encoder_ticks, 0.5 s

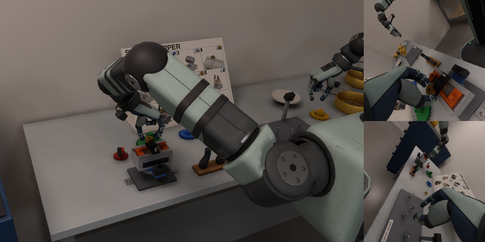R joints 160 64 28 111 45 -38 -100, 431 -281 1018, 0 -1 -100, 42 91 -1, 10, tips 12 23 104, 12 56 105, 5 37 62, -8 34 55. L joints 130 32 9 79 -16 -63 -99, 519 261 948, 0 -1 -100, 10 99 -1, 28, tips 12 -19 105, 20 -60 105, 5 -60 105, -8 -34 55. Torso joints 693. Base. Camera -292 611 1520, 75 -42 -51, -46 -89 6
3869,2774,2361,3316,2562,1613,912,10,12,23,104,12,56,105,5,37,62,-8,34,55,3531,2417,2153,2947,1869,1327,923,28,12,-19,105,20,-60,105,5,-60,105,-8,-34,55,693,0,0,2048

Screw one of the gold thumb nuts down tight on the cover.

3866,2773,2361,3315,2560,1614,911,10,12,23,104,12,55,105,5,37,62,-8,34,56,3718,2499,2157,3285,2133,1909,1367,29,12,-19,105,20,-60,106,5,-59,105,-8,-34,55,693,0,0,2048
